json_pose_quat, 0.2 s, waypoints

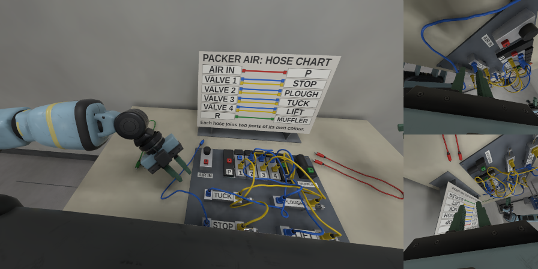R 464 -519 251, 26 70 -67, -94 34 0, 25. L 349 83 116, -26 -59 -76, 61 -71 34, 25. Base. Head 5 50. Camera 175 7 522, 64 6 -76, 9 -100 0
{"right": {"position": [0.464, -0.519, 0.251], "rotation": [0.333, -0.523, 0.749, 0.233], "gripper": 0.025}, "left": {"position": [0.349, 0.083, 0.116], "rotation": [0.260, 0.898, 0.275, -0.227], "gripper": 0.025}, "base": [0.000, 0.000, 0.000], "head": [0.094, 0.870]}

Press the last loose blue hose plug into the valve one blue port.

{"right": {"position": [0.464, -0.519, 0.252], "rotation": [0.332, -0.528, 0.746, 0.233]}, "left": {"position": [0.380, 0.079, 0.111], "rotation": [0.256, 0.944, 0.179, -0.109]}}
